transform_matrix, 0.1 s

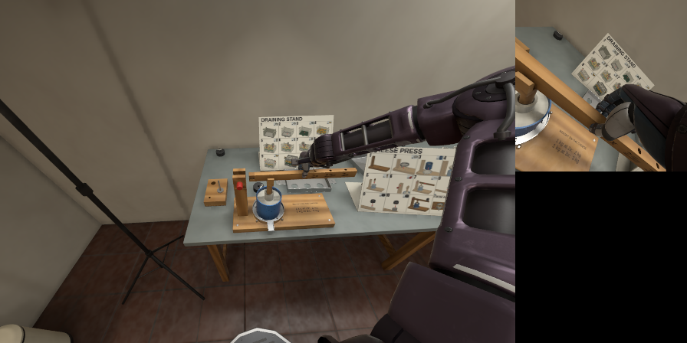R 536 -304 251, 2 -3 -100, 97 -22 3, 13, tips 13 25 105, 20 50 105, 4 51 105, -9 36 47, -18 35 43. Base. Head -15 42. Camera 132 -25 675, 72 -19 -67, -26 -97 0
matrix: 0.224 0.974 0.022 0.536 0.974 -0.224 -0.031 -0.304 -0.025 0.029 -0.999 0.251; gripper: 0.013; thumb: 0.013 0.025 0.105; index: 0.020 0.050 0.105; middle: 0.004 0.051 0.105; ring: -0.009 0.036 0.047; little: -0.018 0.035 0.043
base: 0.000 0.000 0.000
head: -0.261 0.734

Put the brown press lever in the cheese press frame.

matrix: 0.216 0.976 0.022 0.535 0.976 -0.215 -0.030 -0.304 -0.024 0.028 -0.999 0.247; gripper: 0.000; thumb: 0.015 0.044 0.099; index: 0.018 0.039 0.101; middle: 0.005 0.045 0.103; ring: -0.009 0.035 0.047
